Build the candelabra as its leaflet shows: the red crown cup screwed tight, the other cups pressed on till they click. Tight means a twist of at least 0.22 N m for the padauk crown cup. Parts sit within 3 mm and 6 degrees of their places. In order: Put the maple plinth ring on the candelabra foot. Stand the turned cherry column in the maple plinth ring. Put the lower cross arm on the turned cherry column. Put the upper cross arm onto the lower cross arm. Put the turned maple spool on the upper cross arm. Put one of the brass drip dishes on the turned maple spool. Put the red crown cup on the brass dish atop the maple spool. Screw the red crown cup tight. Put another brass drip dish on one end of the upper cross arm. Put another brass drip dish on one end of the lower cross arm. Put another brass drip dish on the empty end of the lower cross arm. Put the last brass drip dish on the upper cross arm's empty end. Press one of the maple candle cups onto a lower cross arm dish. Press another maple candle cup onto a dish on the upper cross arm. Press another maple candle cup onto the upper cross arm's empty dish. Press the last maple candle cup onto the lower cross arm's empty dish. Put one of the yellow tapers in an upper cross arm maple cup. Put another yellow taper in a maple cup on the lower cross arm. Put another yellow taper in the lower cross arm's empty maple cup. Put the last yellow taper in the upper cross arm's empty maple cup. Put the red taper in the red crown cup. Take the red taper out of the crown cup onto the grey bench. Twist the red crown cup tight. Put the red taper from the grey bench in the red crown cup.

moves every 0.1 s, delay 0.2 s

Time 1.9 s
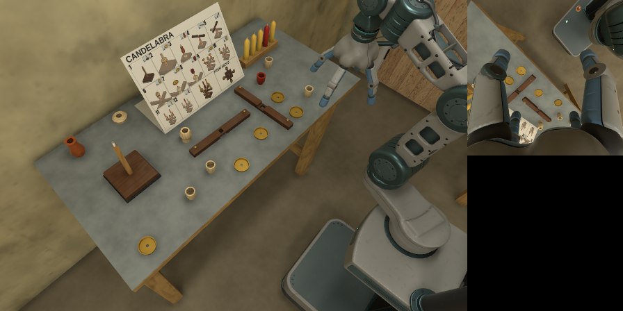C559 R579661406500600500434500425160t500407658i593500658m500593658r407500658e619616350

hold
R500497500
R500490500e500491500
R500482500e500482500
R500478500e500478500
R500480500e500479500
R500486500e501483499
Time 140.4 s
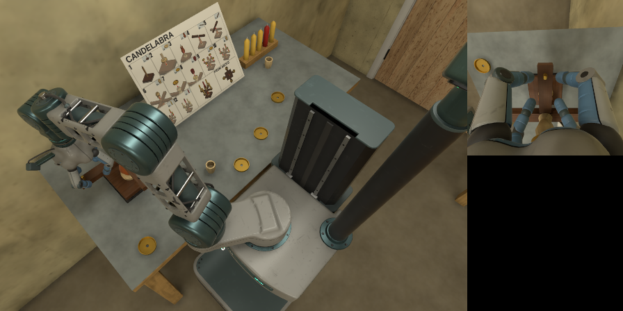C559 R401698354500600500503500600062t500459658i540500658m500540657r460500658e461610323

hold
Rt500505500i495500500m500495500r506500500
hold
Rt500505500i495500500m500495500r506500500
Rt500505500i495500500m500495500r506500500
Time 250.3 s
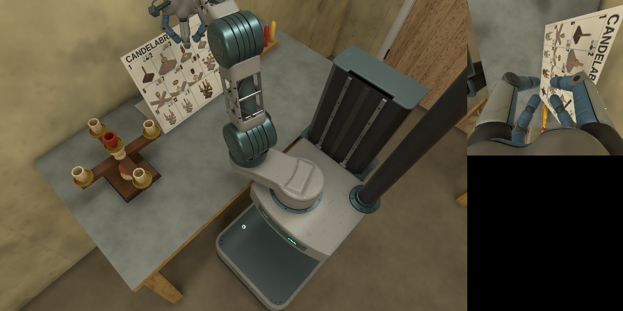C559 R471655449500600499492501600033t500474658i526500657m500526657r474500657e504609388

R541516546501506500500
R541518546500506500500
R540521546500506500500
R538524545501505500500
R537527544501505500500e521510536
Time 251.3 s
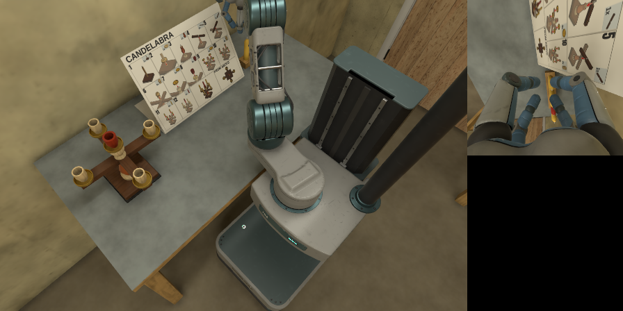C559 R511681497500600499512501599033t500474658i526500657m500526657r474500658e521621426

R510531522501502500500
R503517511
R499506503
R499500500
hold
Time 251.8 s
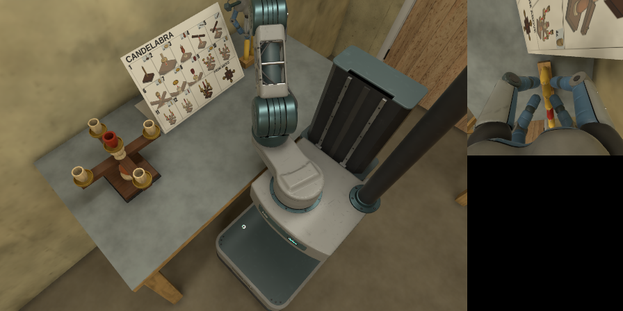C559 R516695507500600499514500599033t500474658i526500657m500526657r474500658e524630436

R499501500
R499510498500501500500
R499521496500502500500
R500532497
R500538499
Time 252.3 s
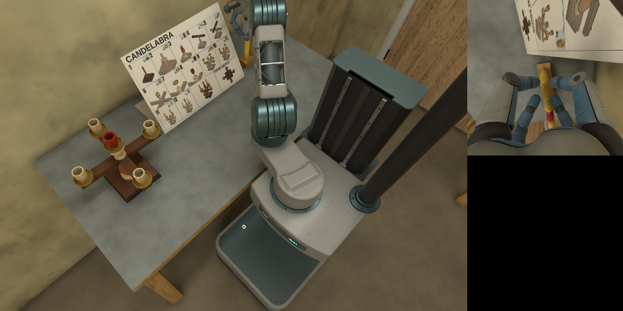C559 R516699506500600500516500599033t500474658i526500657m500526657r474500658e523629435

R500539500
R500536500
R500529499
R500521500t500505500i495500500m500495500r505500500
R500511500
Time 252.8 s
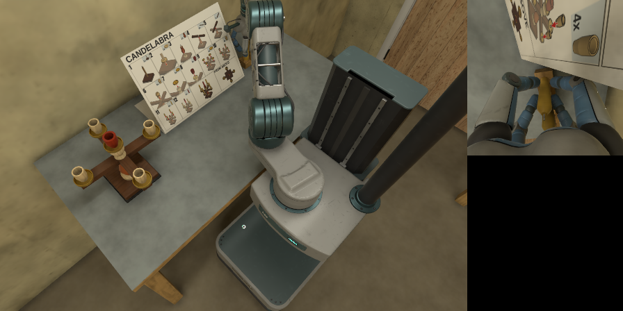C559 R516718506500600500516500599033t500474658i526500657m500526657r474500658e522634437

Rt500506500i495500500m500495500r505500500
Rt500506500i495500500m500495500r505500500
Rt500506500i495500500m500495500r505500500
Rt500506500i495500500m500495500r505500500
Rt500500499i495500500m500500499r501500499
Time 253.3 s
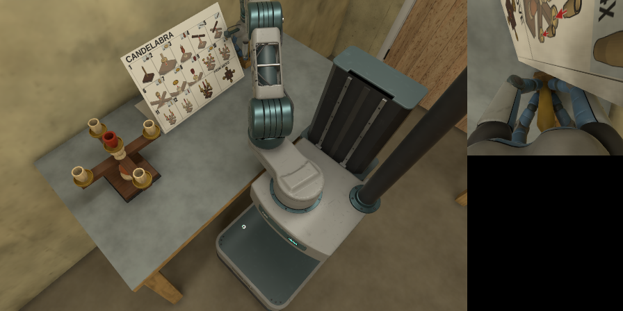C559 R516721506500600500516500599019t500482658i519500658m500520658r480500658e522634437

Rt500505497i494500497m500492496r507500496
Rt500510495i487500493m500485493r514500493
Rt500512494i485500491m500483491r517500491
R500498500t500509496i488500494m500486494r513500494
R500488500
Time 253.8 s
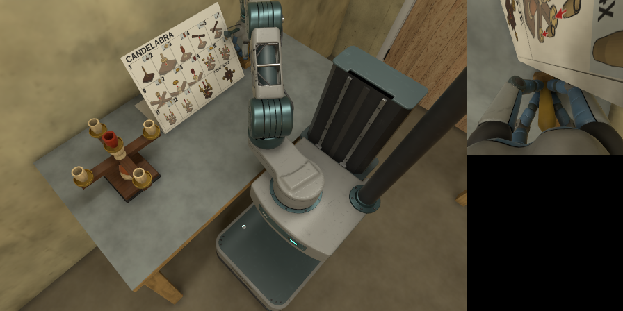C559 R516721506500600500516500599016t500484657i517500657m500519657r482500657e522634437

R500477499
R501470495500499500500
R502467489500498500500
R502463477500496500500
R500459465500494500500t500510495i488500493m500485492r514500493
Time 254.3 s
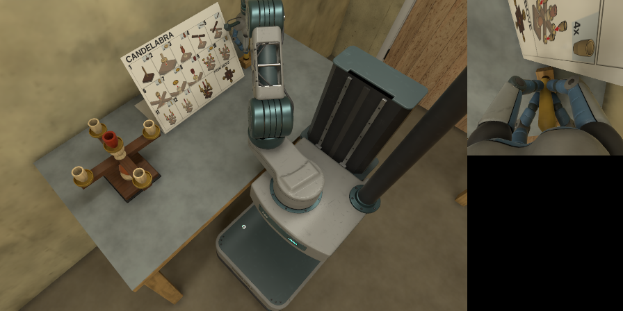C559 R516709504500600500515500599016t500484657i517500657m500519658r482500657e522629433

R493459456499493500500i487500493r515500493
R485462453499492500500t500511495i485500492m500483491r516500492
R474467455499491500500t500512494i483500491m500481490r518500491
R465472457499491500500e488482461
R458477459499490499500e487487466
